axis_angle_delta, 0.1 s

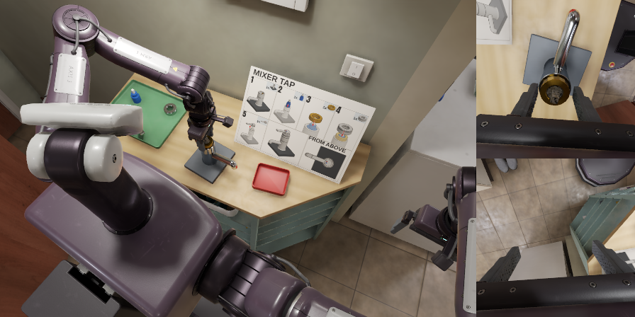R 379 -484 326, 0 0 -100, 0 100 0, 110. L 420 168 146, 0 0 -100, -98 -18 0, 53. Base. Camera 12 -248 1052, 39 28 -88, 55 -84 -2

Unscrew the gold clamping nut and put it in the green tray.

right position: 0.0 0.0 0.0; rotation: -0.70 -0.71 -0.04 0.1
left position: 0.0 0.1 -0.1; rotation: -0.04 0.02 1.00 0.2; gripper: 3.1
base: 0.0 0.0 0.0
